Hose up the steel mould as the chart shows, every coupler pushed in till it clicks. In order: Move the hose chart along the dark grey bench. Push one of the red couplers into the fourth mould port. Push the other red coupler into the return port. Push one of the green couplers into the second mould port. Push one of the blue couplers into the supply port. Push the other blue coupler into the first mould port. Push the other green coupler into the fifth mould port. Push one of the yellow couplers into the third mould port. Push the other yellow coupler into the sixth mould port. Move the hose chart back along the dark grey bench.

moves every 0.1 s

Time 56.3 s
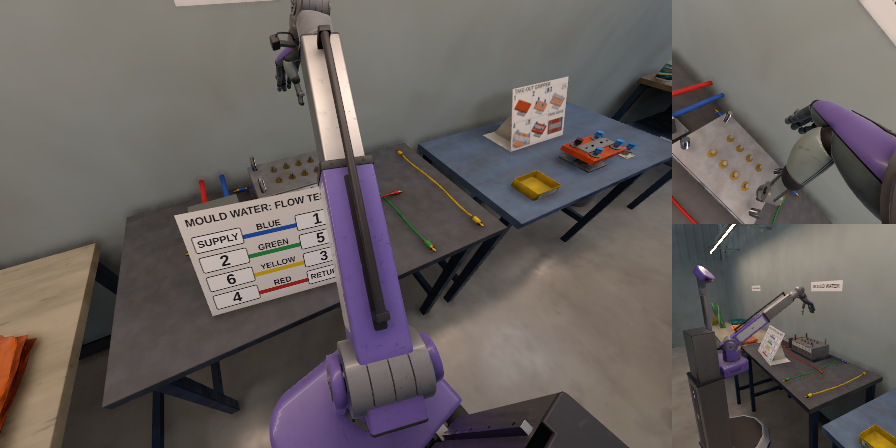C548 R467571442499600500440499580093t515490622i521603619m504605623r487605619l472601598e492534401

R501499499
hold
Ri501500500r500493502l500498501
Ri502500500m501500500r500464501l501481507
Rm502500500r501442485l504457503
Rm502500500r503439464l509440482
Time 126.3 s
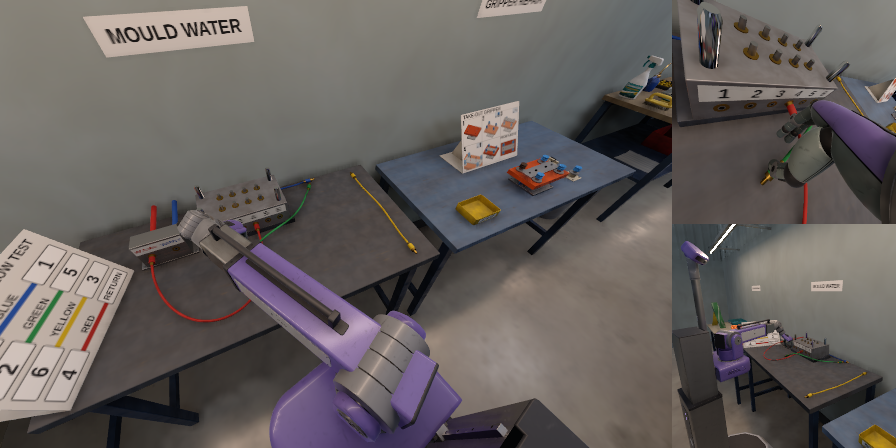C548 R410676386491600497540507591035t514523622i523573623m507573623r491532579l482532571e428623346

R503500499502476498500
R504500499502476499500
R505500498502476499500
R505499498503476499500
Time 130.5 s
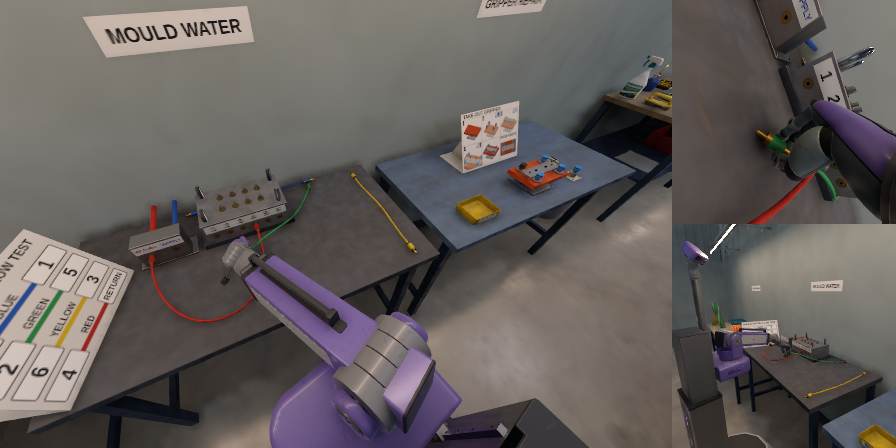C548 R418694382520593530424495565011t515535621i523563623m506560623r491531576l482531567e450641336

Rt502520491m500490495r500499496l502500496
Rt502521491i499488497r500499496l501500496
Ri499487497r500499496l501499496
R501499500t503522490m499489495r500499496l501499496
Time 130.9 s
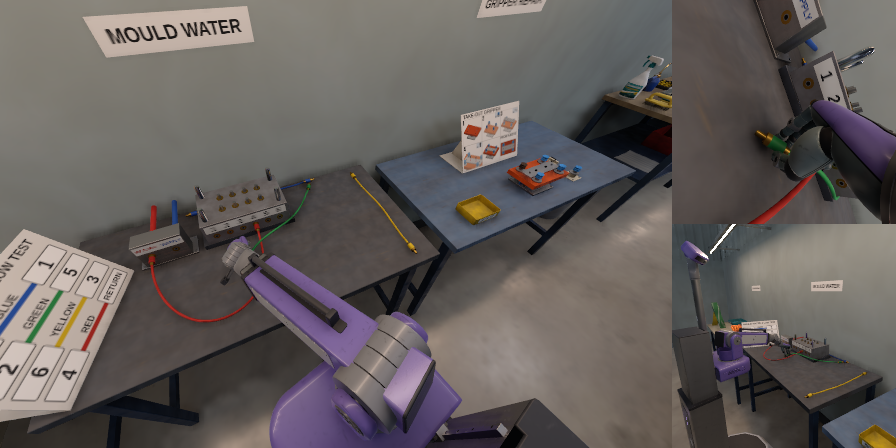C548 R418694382520593530424495565011t515535621i524563623m507560622r492530571l484530562e450641336

Rt503523490i498486496r500499496l501500496
Rt503524489m499488495r500499496
Rr500499496
R499493502t503525489i497486496r500500496l500500498
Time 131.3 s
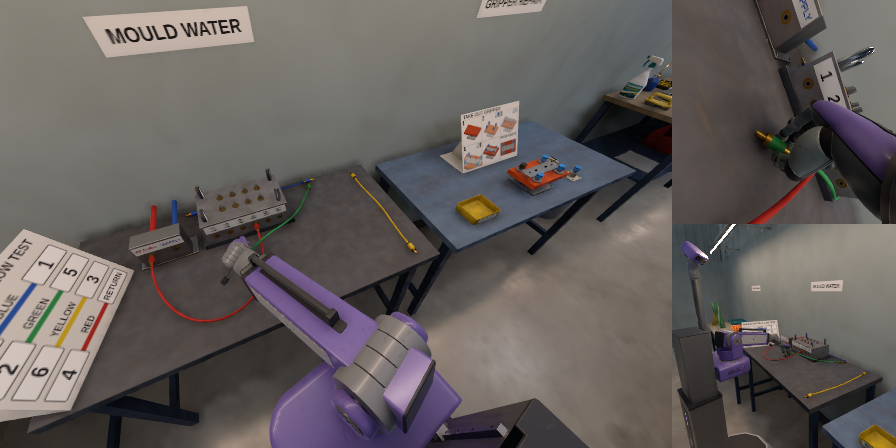C548 R418694382520593530424495565011t515535621i524562623m506559622r492528567l484531558e450641336

R495481506t503526488i497485496m499487494r500500496
R490470508500501500500t503527488
R486464507499503500500t503527487r500500497
R486469497498508501500t503527488
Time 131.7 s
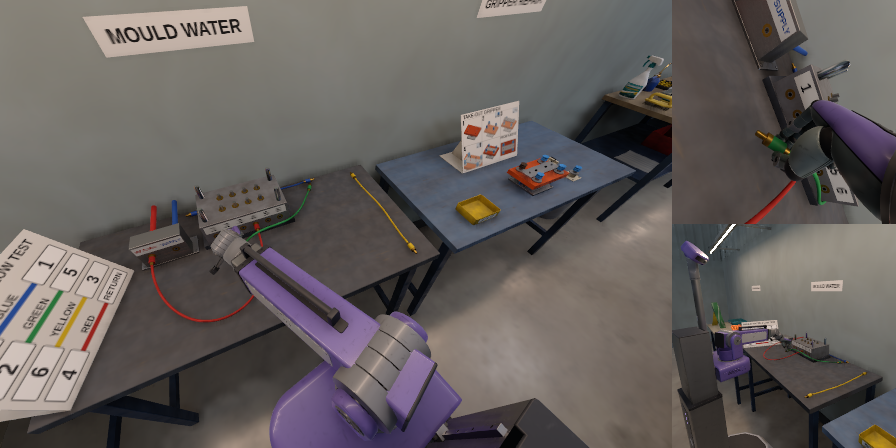C548 R413682385520594528426496567010t515535621i524562623m506559622r492528565l483531556e446632339

R490481481497516503500
R492492470496521504500
R491496466496523505500t503525489i498486496
R491498465496524505500t503524489i498487496m499488494
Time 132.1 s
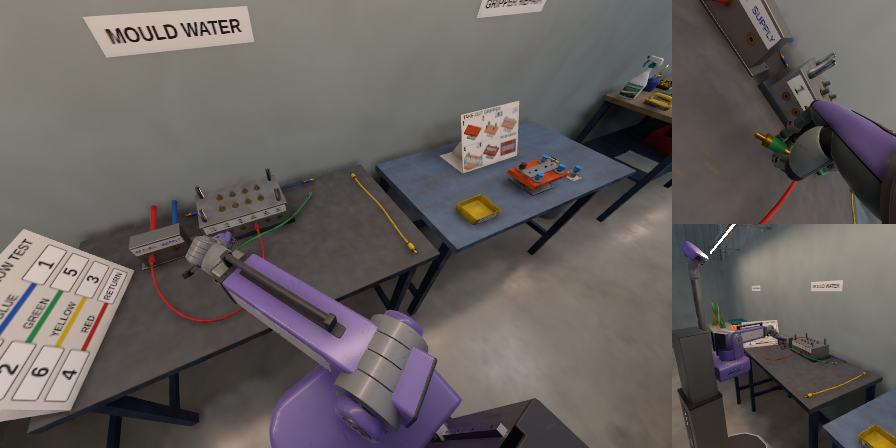C548 R409678372521596516450496586011t514535622i524561623m506559623r492528565l483531556e438628330

R494499465496523505500t504524490m499488495
R496499465496524506500t504523490i498488497
R497500465496524506500t504524490
R498500465497524506500t504525489i498486496m500487494
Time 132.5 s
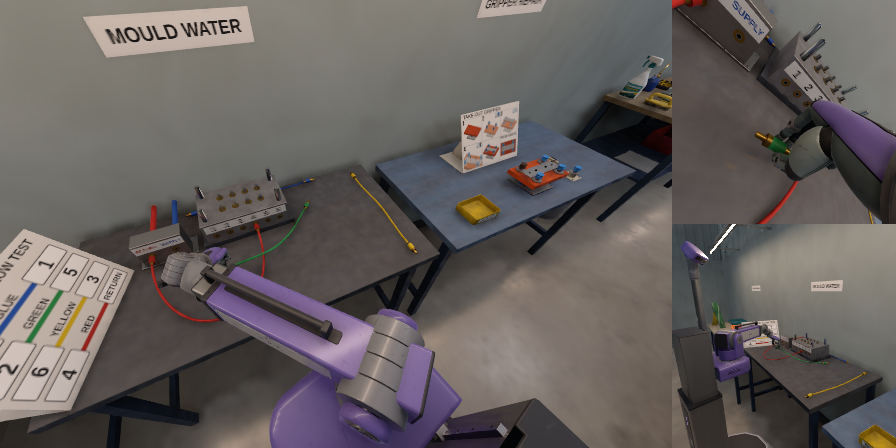C548 R407678357516599505482498598011t514535622i524561623m505559623r492528565l483531556e431627319

R500500465498524506500
R500500465498524506500t504523490i498488497m500488495
R499501464499524507500t503522491m499489495
R497501464499524507500i498489497
